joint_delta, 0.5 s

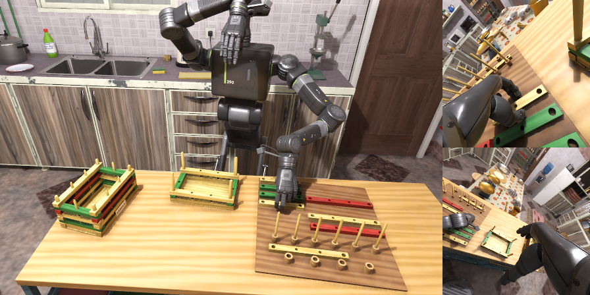R joints 129 8 -71 88 -90 109 -100, 367 49 502, 0 0 -100, 100 0 0, 96, tips 15 -12 123, 21 106 124, 4 106 125, -13 107 122, -28 104 102. L joints 53 45 -60 87 38 -64 49, 577 280 30, 0 0 -100, -99 -12 0, 30, tips 15 -24 124, 24 -69 125, 6 -70 126, -10 -40 66, -21 -39 60. Torso joints 351. Base. Camera 1446 273 806, -82 -21 -54, -26 97 2

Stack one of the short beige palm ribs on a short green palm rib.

Rt500500500 L495498499496495507502490t500495500i500505500m500506500r500500500l500500500 B500500500
